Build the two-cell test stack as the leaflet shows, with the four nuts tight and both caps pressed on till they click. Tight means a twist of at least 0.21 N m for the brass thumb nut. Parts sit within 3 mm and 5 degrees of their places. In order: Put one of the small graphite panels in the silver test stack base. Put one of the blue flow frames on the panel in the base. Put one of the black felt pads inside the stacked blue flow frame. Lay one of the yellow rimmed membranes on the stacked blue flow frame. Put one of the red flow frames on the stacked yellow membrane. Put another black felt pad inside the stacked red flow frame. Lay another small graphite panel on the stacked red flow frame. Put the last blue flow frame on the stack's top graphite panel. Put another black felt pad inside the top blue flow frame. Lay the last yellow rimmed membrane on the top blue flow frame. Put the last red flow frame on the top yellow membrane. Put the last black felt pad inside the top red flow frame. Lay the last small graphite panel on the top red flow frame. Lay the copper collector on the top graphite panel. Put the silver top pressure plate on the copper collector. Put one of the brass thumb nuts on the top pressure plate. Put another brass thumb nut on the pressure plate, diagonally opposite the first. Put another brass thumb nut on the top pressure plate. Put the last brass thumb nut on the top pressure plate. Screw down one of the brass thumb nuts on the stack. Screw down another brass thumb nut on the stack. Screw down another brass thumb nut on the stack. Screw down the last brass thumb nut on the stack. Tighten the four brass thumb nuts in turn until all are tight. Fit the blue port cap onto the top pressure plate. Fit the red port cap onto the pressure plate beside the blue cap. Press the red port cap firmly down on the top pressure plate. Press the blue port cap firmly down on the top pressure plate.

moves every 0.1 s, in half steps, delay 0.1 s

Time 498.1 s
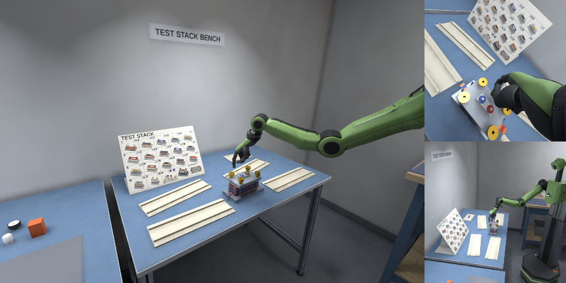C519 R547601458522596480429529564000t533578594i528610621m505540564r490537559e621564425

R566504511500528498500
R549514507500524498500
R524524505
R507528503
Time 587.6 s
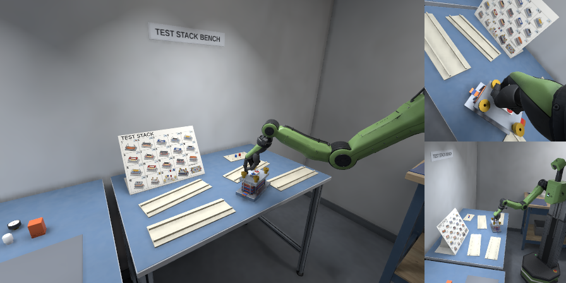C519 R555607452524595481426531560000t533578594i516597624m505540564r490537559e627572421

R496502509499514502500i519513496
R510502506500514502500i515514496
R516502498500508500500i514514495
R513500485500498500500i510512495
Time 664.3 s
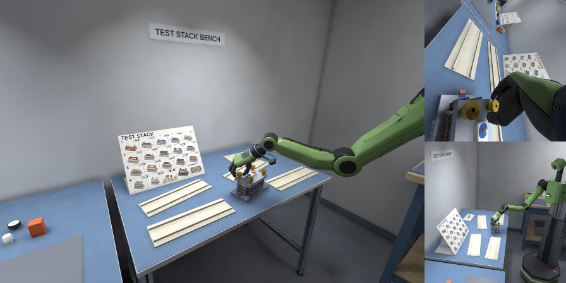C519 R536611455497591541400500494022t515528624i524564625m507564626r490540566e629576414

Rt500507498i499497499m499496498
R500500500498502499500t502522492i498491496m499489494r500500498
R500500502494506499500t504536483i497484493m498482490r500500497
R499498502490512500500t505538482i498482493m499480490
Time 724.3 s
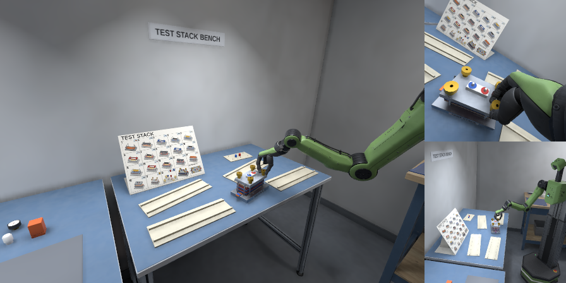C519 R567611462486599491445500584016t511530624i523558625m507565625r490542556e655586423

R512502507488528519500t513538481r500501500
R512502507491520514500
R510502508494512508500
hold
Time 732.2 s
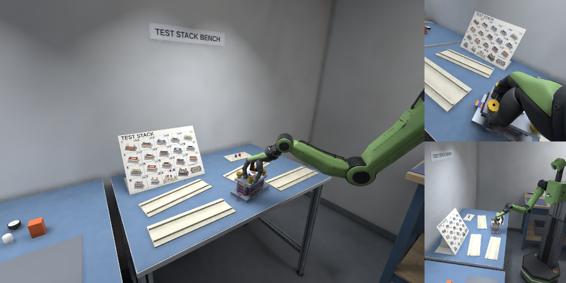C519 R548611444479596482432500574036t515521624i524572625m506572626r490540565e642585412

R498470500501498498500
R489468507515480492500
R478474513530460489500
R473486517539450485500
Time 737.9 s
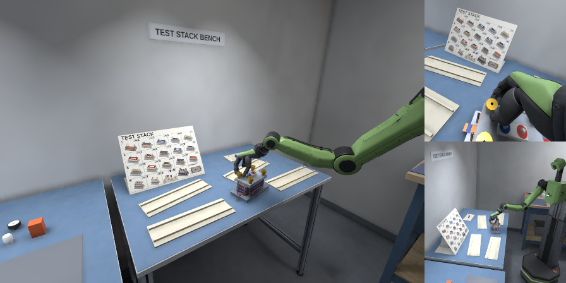C519 R537612457474595481442501581022t511527623i523567626m509561622r489543556e633577419

Rt505491501i500505500m499514503r501497506
Rt504494501m499514503r501498508
Rt501499500m499505501
Rm498499500r500500504
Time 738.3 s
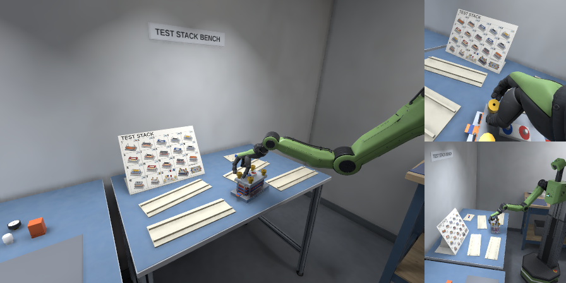C519 R537611456474595481442500581039t516520624i523572626m508576626r490540564e632577419

R502498500t499502500m498496500
R500492500
R500482498r500500501
R502472500502498500500
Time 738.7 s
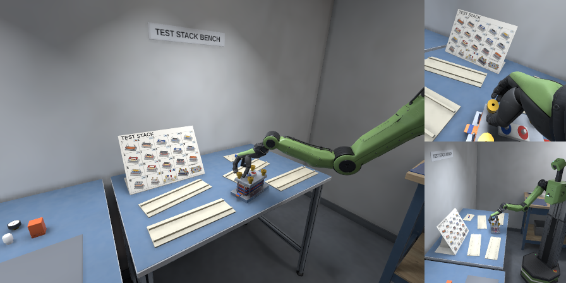C519 R537610456474595481442500581036t515522624i523572626m507572626r490540566e632577419

R521470503515484492500
R545474508529468483500
R557484507538458477500
R562492508540456476500
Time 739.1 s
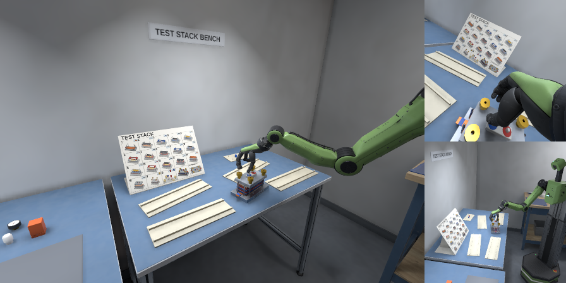C519 R546604458486599495426493567035t515522624i523572626m506572626r490540566e637580420

R563500506539456474500
R563502506539456472500
R563504506539456472500
R561508504535458475500
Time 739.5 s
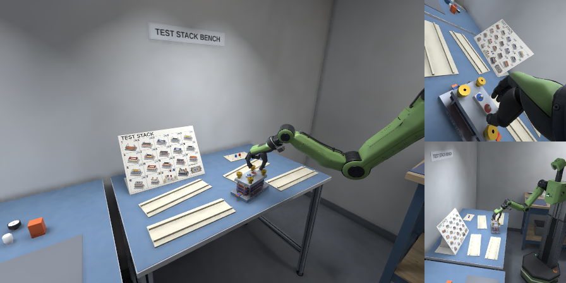C519 R560604461502597522407494537035t515522624i523572626m506572626r490540566e646584420

R548520503526468479500
R530532503516480488500
R513532501507490494500
R504526499
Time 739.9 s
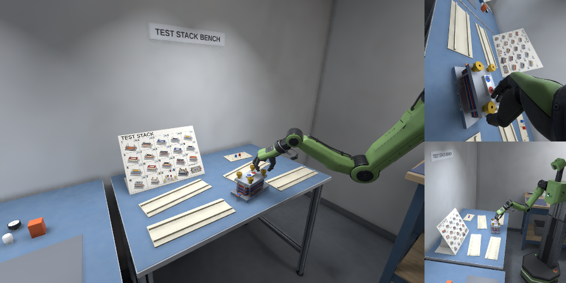C519 R568610462507593536402500520035t515522624i523572626m506572626r490540566e653587420

R500514498
hold
R500500500i501500500
hold
Rt500504500i500495500m500495500
R498498500t500512500i500487500m500487500
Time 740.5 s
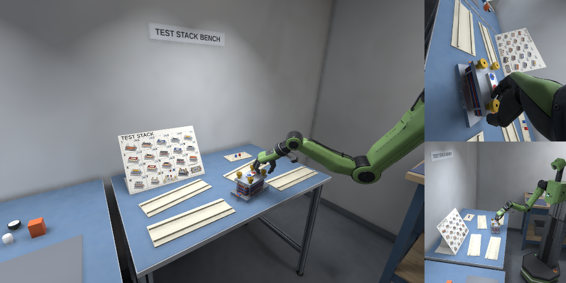C519 R568612462507593536402500520035t515522624i524571626m506572626r490540566e654588419

R496498501i500487500m500487500
Rt500511500i500493499m500494499
Rt501508497i499496498m499496497r500500499
R500500500498502500500t503524491i498490495m499490494r500500497
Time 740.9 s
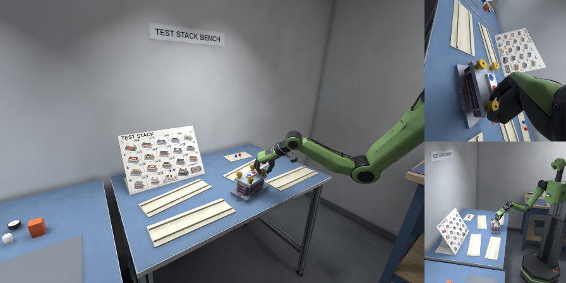C519 R567611462507593536402500520021t515527626i524563626m507564627r490540566e653587419

R500500502498504500500t505536483i497482493m499483491
R499498502494508501500t505538481i496480492m499481490r500500497
R499496502490514502500t505538481i496480492m499480490r500500497
R497496505485524506500t505538482
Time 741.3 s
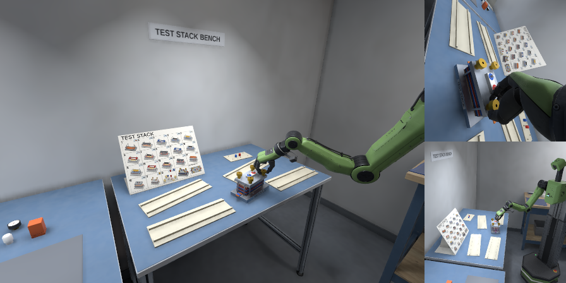C519 R567612462509594532403501524018t514530624i524562625m506563625r490540563e653587420

R497496507480534509500i496479492r500500497
R497494507476540512500t507538482r500500497
R500496508476542512500
R502496510478542513500t511539481i497482492m499481491r500501498
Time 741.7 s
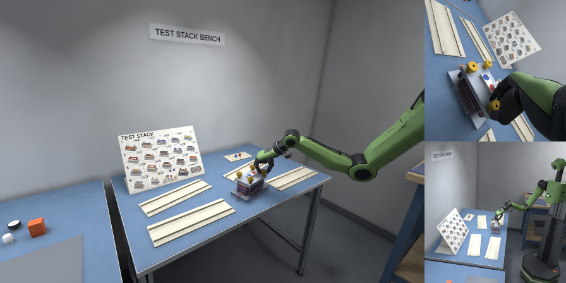C519 R567612462508599515412500547017t509529624i524560625m506563625r490540559e651586422

R505496511479542515500
R505496511481542517500t516539482i497483493r500501498
R505494511482542519500
R507496511482542521500t518538482i495483493m502481491r500501499
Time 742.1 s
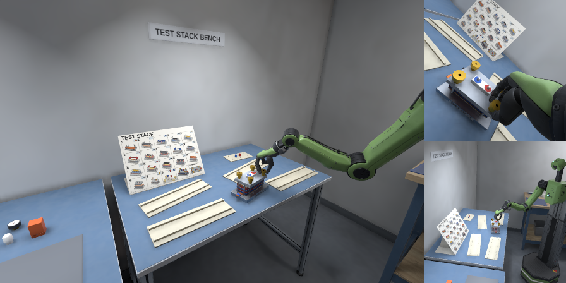C519 R567612462499600498430500571015t506531623i526559625m503563624r490541557e652586423

R506496509483540525500
R508498506484540526500t520538481r500502499
R507498504484538526500t521538481i495482491
R507500503487528524500
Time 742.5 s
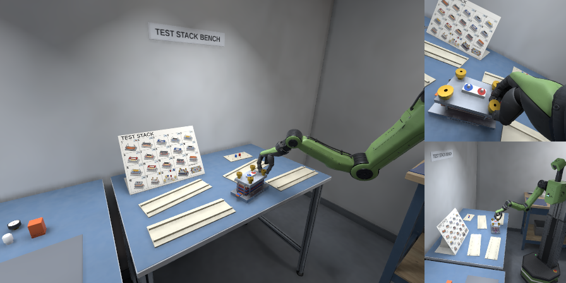C519 R568611463479597489453500588014t505532622i525559625m508563625r490543556e658587424

R505500503492520518500t523537481i495481491m497479490
R505500503495512512500
Rt525537481i495479491
hold
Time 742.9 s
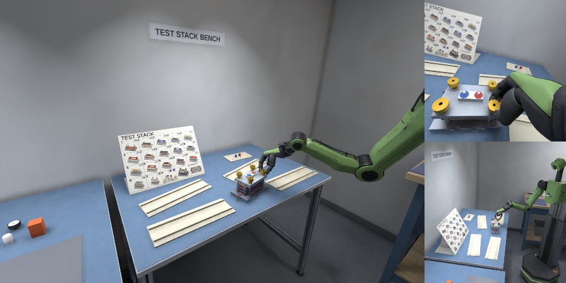C519 R568611463467593487464500593014t504533622i525560625m509563625r490543555e661588423

hold
Rt513520494i499488496m497489496
Rt498501499i501499499m501500500
Rt498499499i501500499m501502500
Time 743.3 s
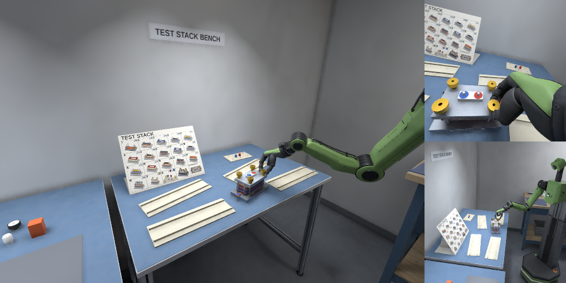C519 R568611463467593487464500593016t506531623i524562626m508563625r490543555e661588423

Rt499498500i500502500m501503500
Rt500498500i500503500m500504500
Rt504493501i500508500m500507500r500499502
Rt508491502i500509500m498506500r500499505
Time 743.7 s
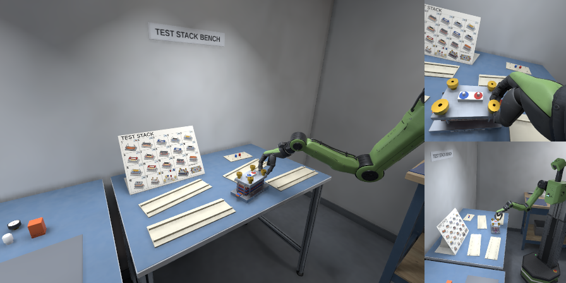C519 R568611463466593487464500593022t504529622i524564626m510567625r490543555e661588423

Rt509493502r500499505
Rt507497501i499503500m498501500r500499505
Rm498500500r500499505
R500498500t502501500m499500500r500499505
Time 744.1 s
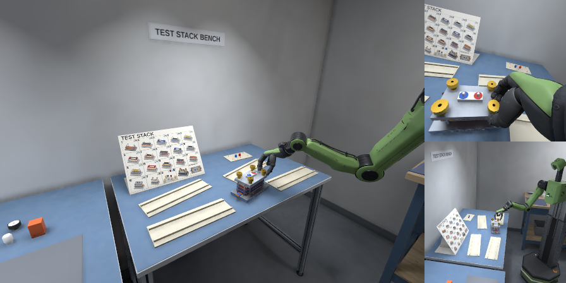C519 R568611463466593487464500593036t513521624i524572626m507572625r490542561e661588424

R500496500r500499504
R500488500501500498500r500499502
R500476500
R490470492506488492500
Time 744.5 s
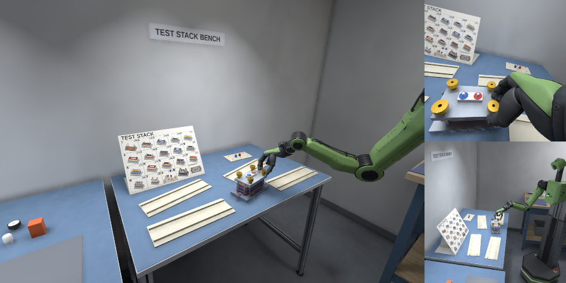C519 R568609463467594487464500593036t514522624i523572626m507572625r490540566e660587424

R475472479515466486500
R464478468522450480500
R458490463526444479500
R458496463526444479500
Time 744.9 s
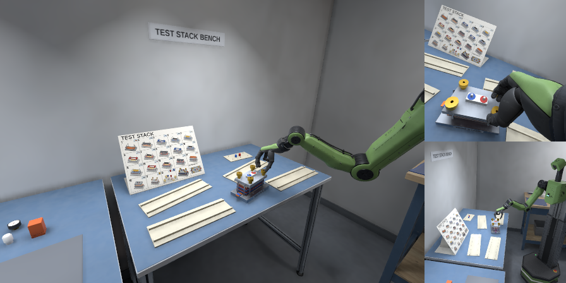C519 R563604459481598493441494580036t514522624i523572626m507572625r490540566e652586421

R460498462526442479500
R462500460526442481500
R462502460526442481500
R462500460527442483500
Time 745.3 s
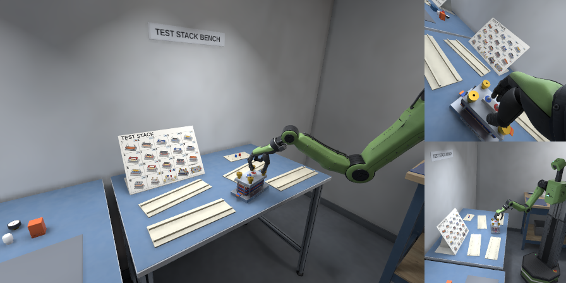C519 R555604451496600508412493546036t514522624i523572626m507572625r490540566e642585415

R464500459527442483500
R469510466523450486500
R478526476516466490500
R488534484509480494500
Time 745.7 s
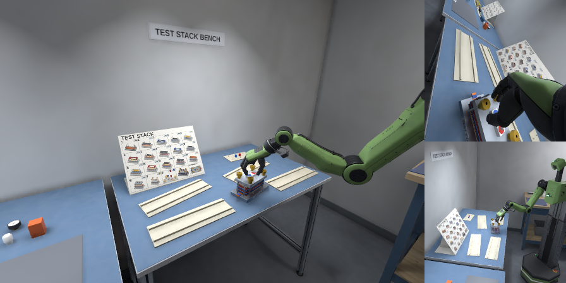C519 R548606444501597526400498509036t514522624i523572626m507572625r490540566e636583409

R496530493
R500520498
R502508500500500500500
hold
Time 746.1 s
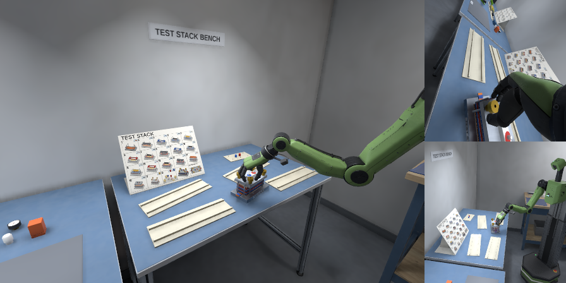C519 R547611443501596528400500503036t514522624i523572626m507572625r490540566e637583408

R500500500
hold
Rt501508500i500491500m500492500
Rt501512500i500487500m500488500
R500498498500502502500t500511500i500487500m500488500
Rt500499500i500493500m500495500
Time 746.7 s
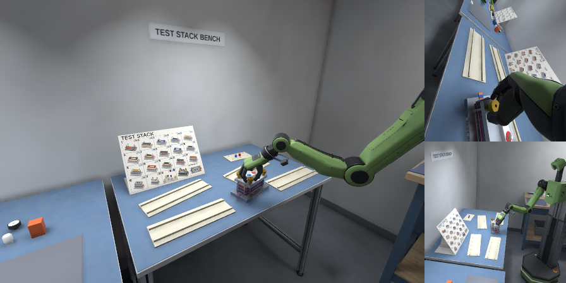C519 R547611443501596528400500503022t515527625i524564626m507564626r490540566e637584408

Rt501508498i499495498m499497498
R500502500t503524491i498488495m499490494r500500497
R500500500496504499500t505539483i497482492m499484491
R500498500492510500500t505541481i497480492m499483492r500500497
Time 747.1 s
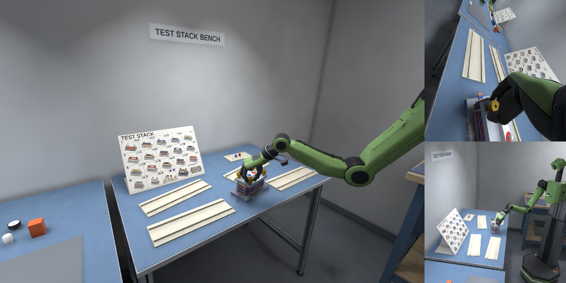C519 R547611443501596528400500504019t515528624i524562626m506562625r490540565e637584408

R499498502486518501500i496478491m499482491r500500497
R499496502480528503500t507539481r500500497
R499496504477534506500r500500497
R500496508477536507500r500500497
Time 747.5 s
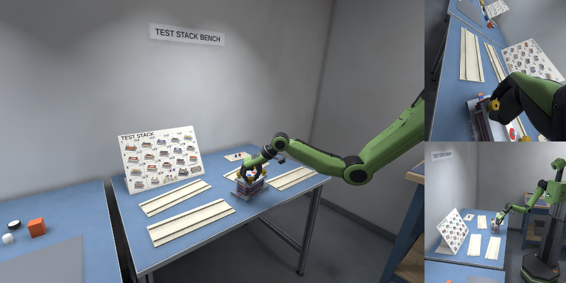C519 R547611443503599516402500520018t510529624i522561625m506562625r490540561e636583410

R500496508477536507500
R502496510478536509500t514540481i499481492r500501497
R504498509478538511500
R504498509478538511500
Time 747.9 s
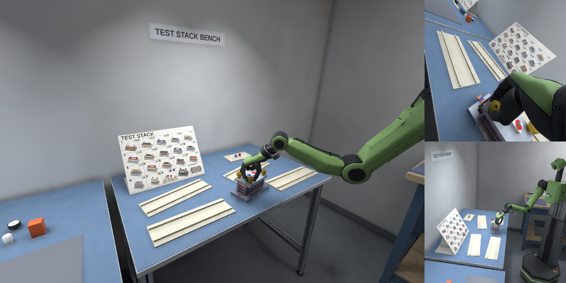C519 R547611443499600499411499545017t507529624i524559625m506562624r490541558e637583411

R504498507478536513500t517540481r500501499
R503498505479536515500
R505500505481532517500
R505500505487524513500t519540481i494482492r499501499
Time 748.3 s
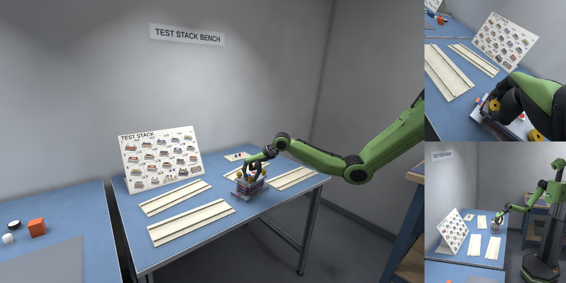C519 R547611444486598485426500567016t507530623i526559625m506563624r490542556e640584412

R503500503492516508500
Rt520539480i495480490m499481491
R500500502498504500500
hold
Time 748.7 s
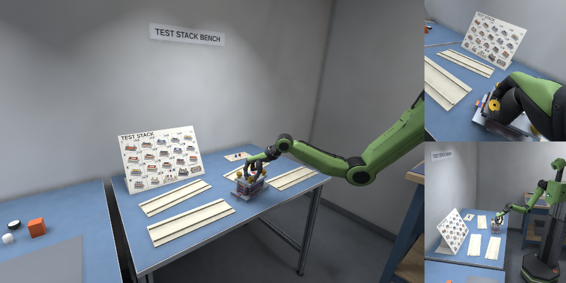C519 R548611444480596482432500573016t509530623i526560625m504561624r489543555e642585412

Ri492477489m501486494
Rt509521493i493487495m501494497
Rt499500500i499500500m500501500
Rt499498500i500501500m500502500
